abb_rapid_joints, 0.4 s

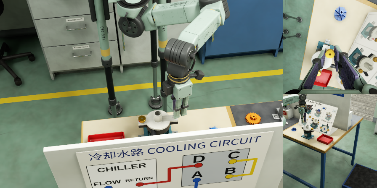R joints -59 113 77 93 65 100 -143, 717 64 157, 0 0 -100, 97 25 0, 23. Torso joints 555. Camera 1504 -140 1115, -67 8 -73, 17 98 -5
MoveAbsJ [-58.9,113.5,77.3,93.2,65.3,100.1,-143.5], vmax, fine, tool0;
g_MoveTo 23.2;
Set_torso [555.1];

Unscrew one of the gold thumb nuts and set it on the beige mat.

MoveAbsJ [-55.7,106.3,78.3,85.8,74.3,102.5,-92.8], vmax, fine, tool0;
g_MoveTo 13.6;
